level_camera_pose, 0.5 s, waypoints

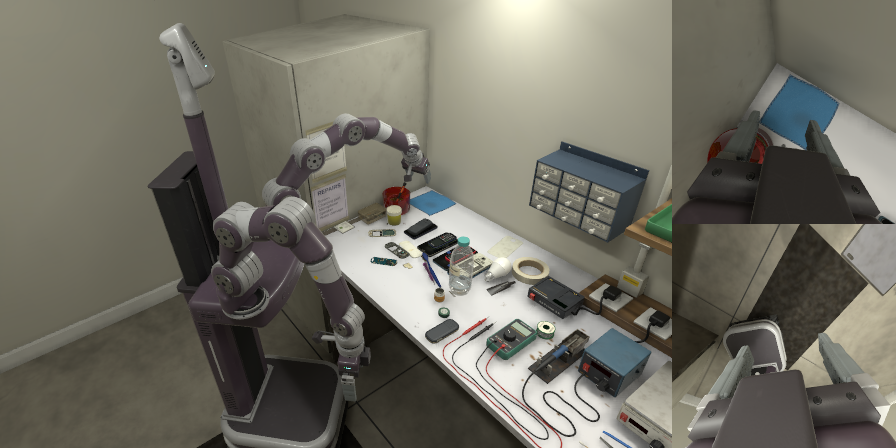R -43 1002 750, 0 100 0, -21 1 -98, 94. L 258 896 1617, 24 86 46, 82 7 -57, 67. Camera 1030, -5 56 83, 100 9 0
R489751438500600500479501402094 L564724654524586546582507443067

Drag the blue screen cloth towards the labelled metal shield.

L577745658528591531574500432089
